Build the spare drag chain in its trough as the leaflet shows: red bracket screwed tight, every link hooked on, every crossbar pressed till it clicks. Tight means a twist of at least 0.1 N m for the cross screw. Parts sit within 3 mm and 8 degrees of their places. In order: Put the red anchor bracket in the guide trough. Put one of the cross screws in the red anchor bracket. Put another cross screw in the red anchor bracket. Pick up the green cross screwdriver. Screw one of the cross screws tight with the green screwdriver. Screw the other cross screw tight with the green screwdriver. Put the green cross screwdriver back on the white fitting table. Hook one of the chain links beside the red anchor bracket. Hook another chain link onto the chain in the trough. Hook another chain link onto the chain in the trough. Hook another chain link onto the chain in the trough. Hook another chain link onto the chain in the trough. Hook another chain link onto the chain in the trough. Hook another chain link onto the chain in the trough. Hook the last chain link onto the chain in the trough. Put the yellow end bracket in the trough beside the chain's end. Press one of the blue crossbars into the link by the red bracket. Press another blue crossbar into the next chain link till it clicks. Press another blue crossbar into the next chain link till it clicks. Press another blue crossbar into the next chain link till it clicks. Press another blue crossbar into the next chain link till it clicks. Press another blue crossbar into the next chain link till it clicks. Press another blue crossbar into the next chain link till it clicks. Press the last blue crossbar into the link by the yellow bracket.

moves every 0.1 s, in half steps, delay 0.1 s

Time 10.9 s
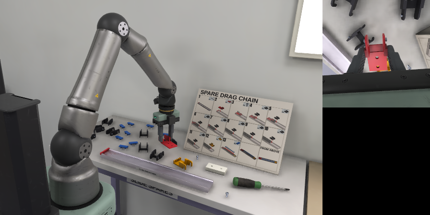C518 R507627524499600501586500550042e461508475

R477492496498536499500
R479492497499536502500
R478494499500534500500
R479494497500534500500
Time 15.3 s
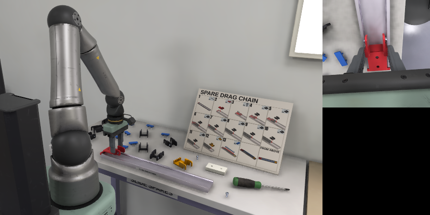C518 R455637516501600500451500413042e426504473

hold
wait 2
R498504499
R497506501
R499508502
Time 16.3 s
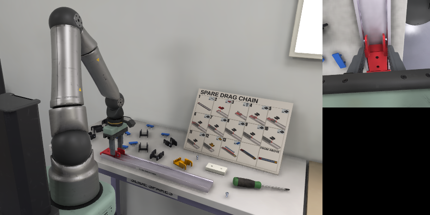C518 R455640516501600500452500413042e426506476

R500502500
R500502500
hold
hold
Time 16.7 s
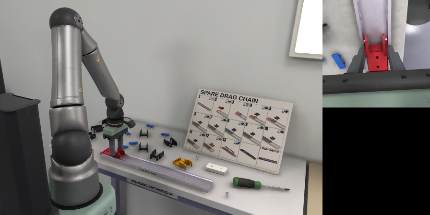C518 R455640516501600500452500413042e426506476

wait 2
R500502500
hold
R500502500
R500502500
R500502500
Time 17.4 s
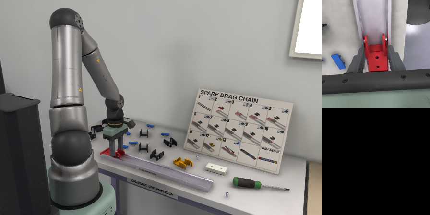C518 R455641516501600500452500413042e426506477

R500502500
hold
R500502500
R500504500
hold
R500500500500500500500
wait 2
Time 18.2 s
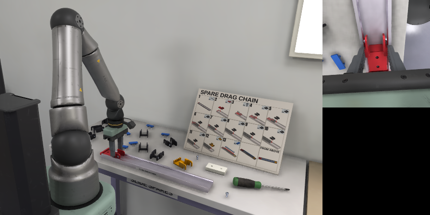C518 R455641516501600500451500413042e426506477

hold
hold
hold
R501500498500500500514
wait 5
R499490502
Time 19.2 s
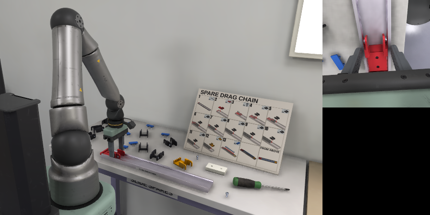C518 R455641516501600500451500413056e427506477

R503478502
R515460502
R531446502
R553448500500488500500
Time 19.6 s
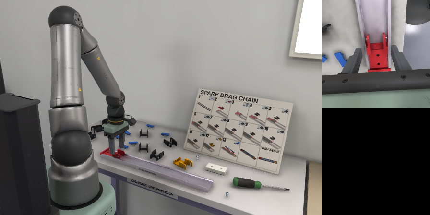C518 R457634516501600500452501412056e428503470

R572456499498476499500
R574468498498470499500
R567480499500468500497
R564488501500466500507
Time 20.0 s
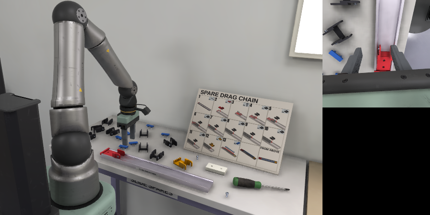C518 R472625516501600500468500405055e435501468

R560490504500466500497
R554494503500466500500
R550496501500466500497
R552498502500466500500
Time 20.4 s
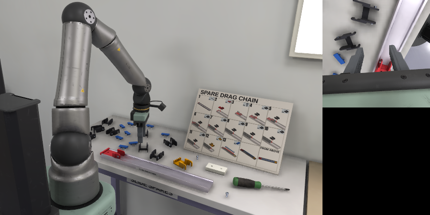C518 R485623516500600500494500400047e440502471

R550498501500466500496
R548500500500466500500
R548502500500466500497
R548504500500466500500
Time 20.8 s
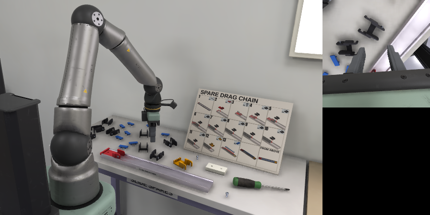C518 R496623516500600500521500402040e447504474

R546504500501466498497
R546504500501466498500
R547506501500466500497
R549506502500466500500
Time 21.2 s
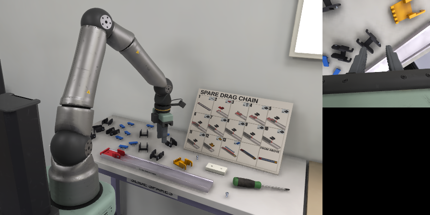C518 R507624517500600501546500411034e453507476

R549504502500466500497
R552504502500466500500
R556506499500466500497
R560508499500466500500
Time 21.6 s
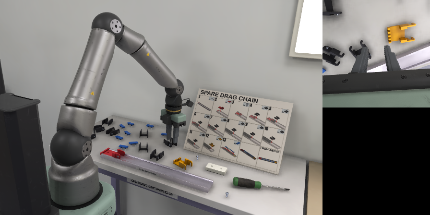C518 R520626517500600500570500429028e462510479

R564510501501466498500
R571516501501466498500
R576522499500470500500e552534518
R572530499500482500500
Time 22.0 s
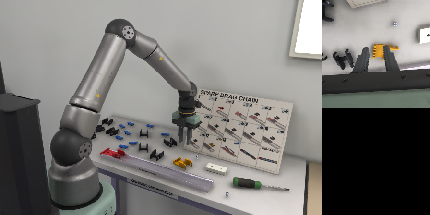C518 R533628517500600500584500446028e473516482

R560536499
R535534499501498498500
R513526501
hold
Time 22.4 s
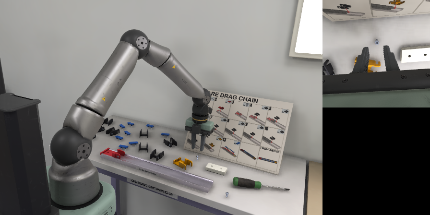C518 R544636517500600500588500452028e480522485

R500502500
R500500500
hold
R500502500500500500503
R500506500
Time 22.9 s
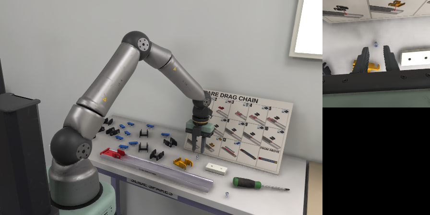C518 R544637517500600501587500452031e480523485

R500510500500500500495
R500516500
R498522499500500500491
R498526499
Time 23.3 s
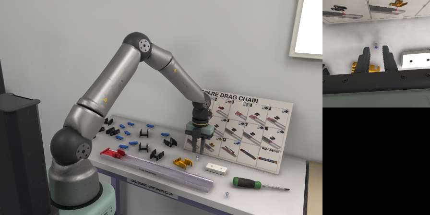C518 R544641517500600501587500452022e481524486

R498524499
R500518500
R500512500
hold
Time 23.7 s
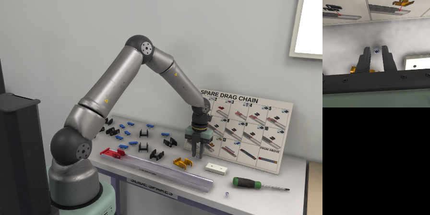C518 R544644517500600501587500452022e483526487

R500500500500500500503
hold
R500500500500500500497
hold
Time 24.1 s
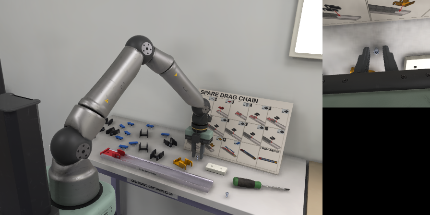C518 R544644517500600501587500452020e483526487

hold
R500498500500500500497
R500498500500500500494
R500498500
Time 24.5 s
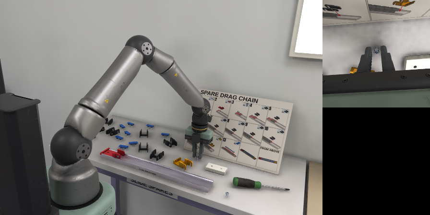C518 R544644517500600501587500452014e483526487

R500498500500500500495
hold
R500500500500500500497
hold
R500502500500500500497
R500500500500500500497
R500500500500500500497
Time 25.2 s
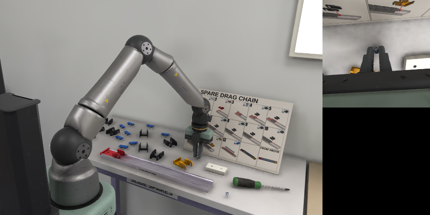C518 R544644517500600501587500452010e483526487

R500500500500500500497
R500500500500500500497
R500498500500500500497
R500490500500500500497
R497478501500500500497
R486460501500500500497
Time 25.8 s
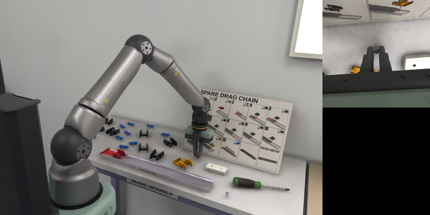C518 R543641517500600501587500452010e482525486

R469448501500498500497
R447446505500488500497
R432454507499474502497
R433468506499468502500
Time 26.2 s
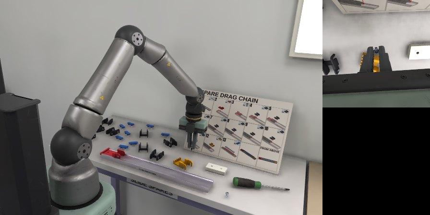C518 R533630518500600501592500461010e472516481

R441478503500466500500
R445486504500466500500
R451490502499466502497
R453494501499466502500
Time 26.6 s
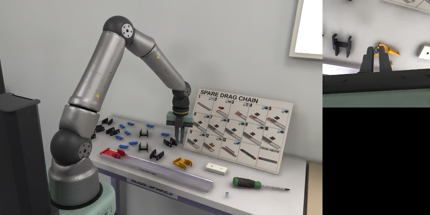C518 R520627518500600500599500486010e466510476

R453494501500466500500
R455496502500466500500
R459498504500466500497
R460498505500466500500
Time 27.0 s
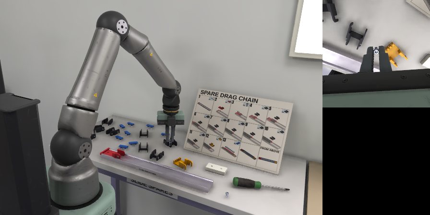C518 R510626519500600500599500516010e462507472

R460496502500466500500
R459498504499466502500
R459498504499466502500e481492494
R458498501500466500500
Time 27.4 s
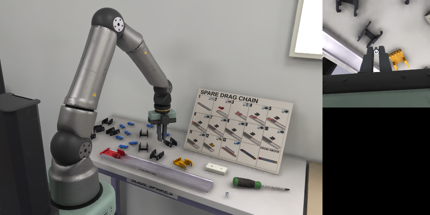C518 R501625520499600500591501541010e459505470

R457498499500466500500
R459500500500466500497
R460502502500466500500
R458500501500466500497
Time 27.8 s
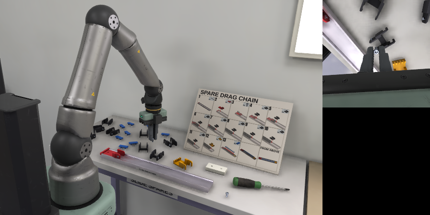C518 R491625520500600500577500563010e456503468

R459500500500468500500
R459500500500466500500
R459500500500466500500
R456502501499466502500
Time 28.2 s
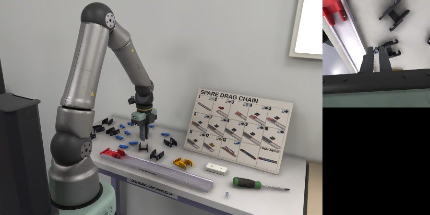C518 R483625520500600500561500579010e453502465

R452506503499466502500
R455504502500466500500
R453502501502466501497
R452504503502466501500
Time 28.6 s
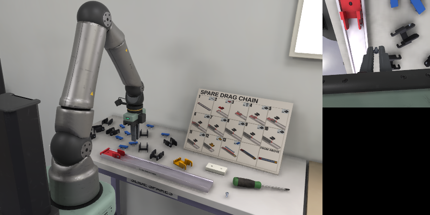C518 R473626521499600500538500593010e451501464

R450506504500466500497
R443508503500466500497
R440512501500468500500
R436518500500468500497
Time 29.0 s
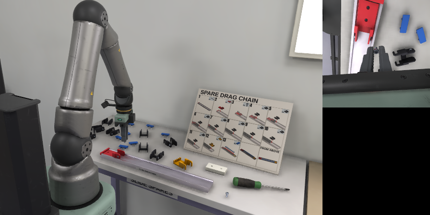C518 R461628521500600500513500599010e448500464

R433524501499470502497
R439534502499482502497
R451544502500494500497
R469538503500500500497
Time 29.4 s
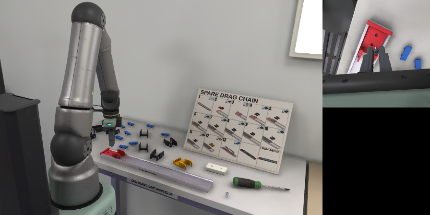C518 R447636522499600499498501600010e445503470

R486526504502502501497
R496514503
R500504500500500500500
hold
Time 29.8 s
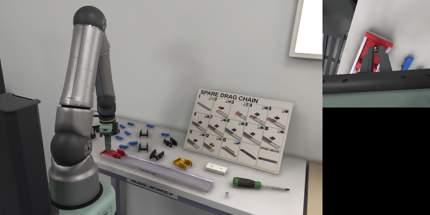C518 R446639522499600500498500600010e445504474

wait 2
R498502499
R498504499
R497504501
R497504501
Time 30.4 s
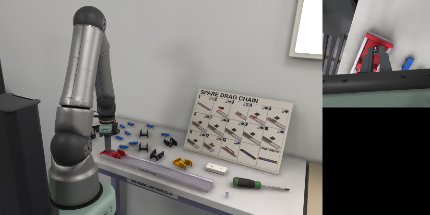C518 R445640522499600499499501600010e445504474

hold
R498502499
hold
hold
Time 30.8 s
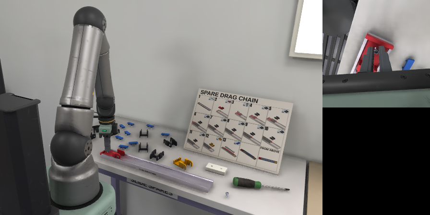C518 R445640522499600500499500600010e445505475

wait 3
R502500501
R501500503
hold
R500502500
R500502500
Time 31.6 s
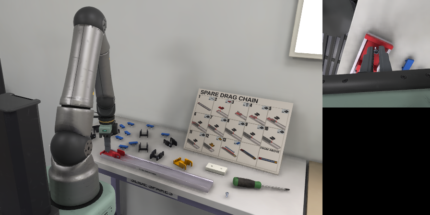C518 R445640522499600500499500600010e445505475

R500502500
R499502502
R500502500
R500502500
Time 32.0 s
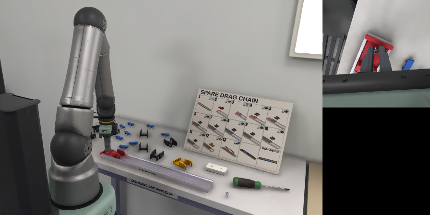C518 R445641522499600500499500600010e445505475

R500502500
hold
R500502500
hold
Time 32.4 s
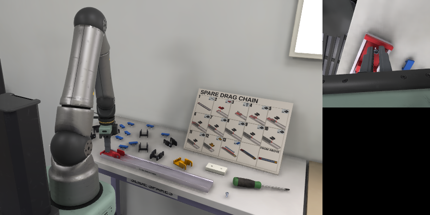C518 R445641522499600500499500600010e445505476

R500504500
hold
R498504499500500500497
R498504499500500500497
R500500500
hold
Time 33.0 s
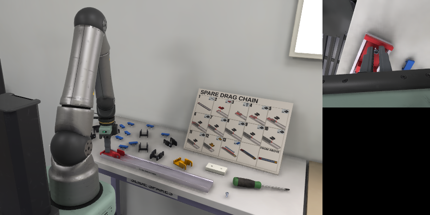C518 R445641522499600500499500600010e445505476

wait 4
R498500499
R498502499
R498502499500514500500
R500504500500550500500
R500504500500580500500
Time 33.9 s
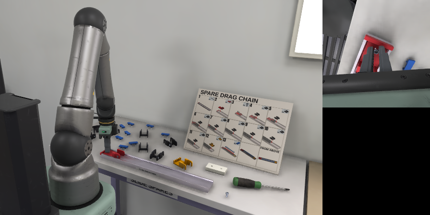C518 R445641522499600500508500600010e444505476

R500504500500590500497
R500502500500590500500
R500500500500590500500
R500500500500590500500
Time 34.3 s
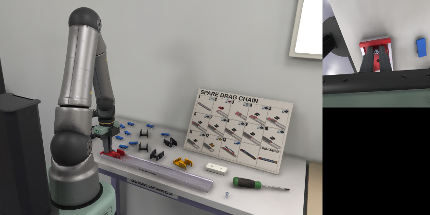C518 R445642522499600500569500572010e439505476

R498502503500592500500
R496502507500592500500
R496502511503592499500
R496502516504594500504
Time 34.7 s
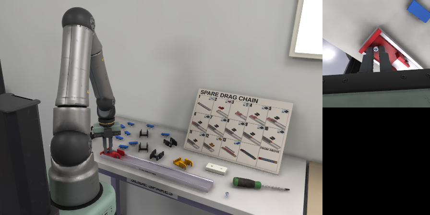C518 R445642520500600498600500503011e433506477

R495502513504594500500
R498500512504592500504
R503500511504592497504
R504502509503592499504
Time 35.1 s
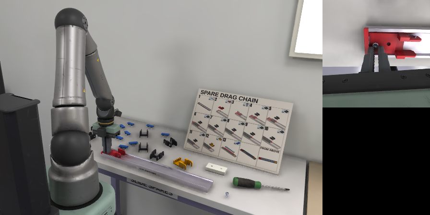C518 R444642521500600499583500445002e428506478

R501502503500592500490
R502500501500590500500
R500500500500468500500
hold
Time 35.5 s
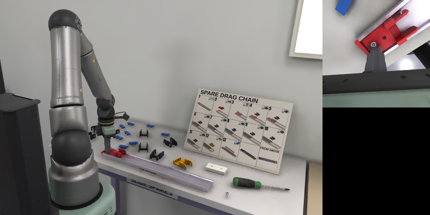C518 R444642522500600500554500416000e426507478

hold
hold
hold
hold
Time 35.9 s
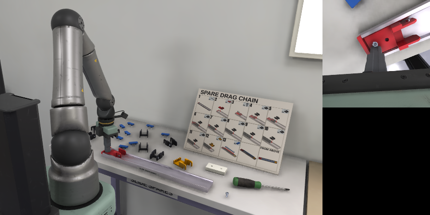C518 R444642522500600500563500422000e427507478

R500496500
R502492501500500500514
R502488501500500500508
R503486502502500501512
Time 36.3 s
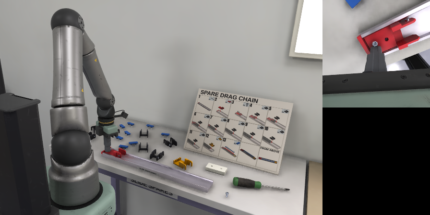C518 R444641522500600500563500422013e427506477

R503484504
R503486506501500498505
R502490505
R503494504
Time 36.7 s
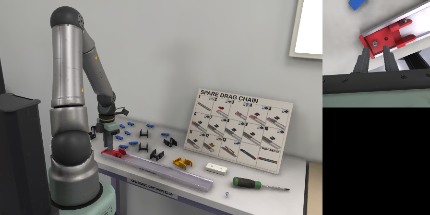C518 R445638523500600501563500422026e427505474

R503496502
hold
hold
hold
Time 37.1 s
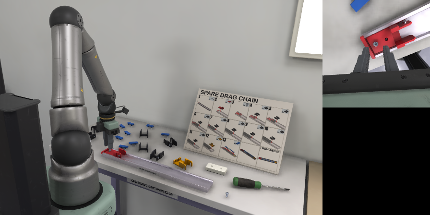C518 R445637523500600501563500422026e427505474

R500502500500504500500
R500502500500508500500
R502502501500516500500
R503502499500524500503
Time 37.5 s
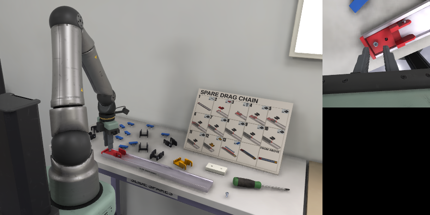C518 R446637523500600501557500418026e427505475

R503502499500530500500
R503500499500534500496
R503500499500534500500
R500502500500534500500
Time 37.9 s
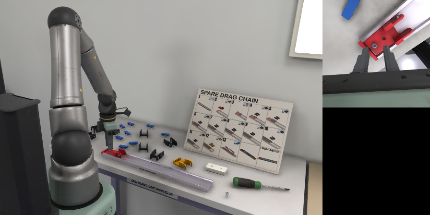C518 R446637523501600501533500405025e425505475

R500502500500534500500
R502502501500534500500
R502502501500536500500
R501502498500536500500
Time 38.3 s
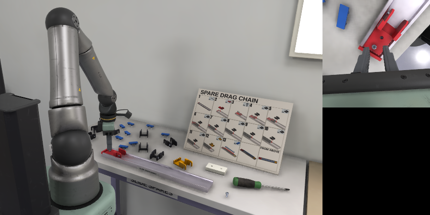C518 R446638523501600500509500400025e423506476

R501502498500534500503
R500502500500534500500e484506505
R502502501500534500496
R502502501500534500495
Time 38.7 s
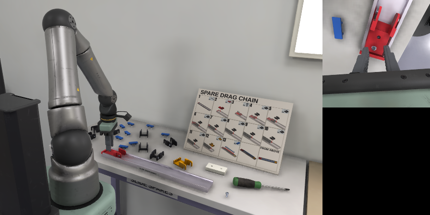C518 R446638523501600500483500402024e420507477

R503502499500534500500
R500504500500534500500
R500504500500532500500
R499504502500526500500
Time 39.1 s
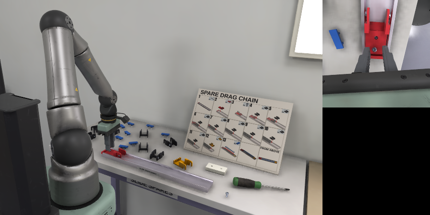C518 R447639523501600500458500409023e417508478

R499504502500518500500
R497506501500510500503
hold
R501502498500500500496
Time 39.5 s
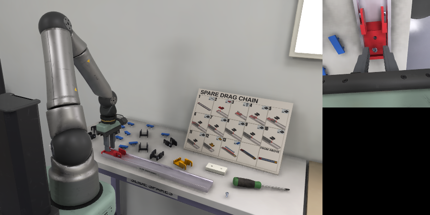C518 R446640523501600500450500414026e416509479

hold
R500500500
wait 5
R500502500
R500506500
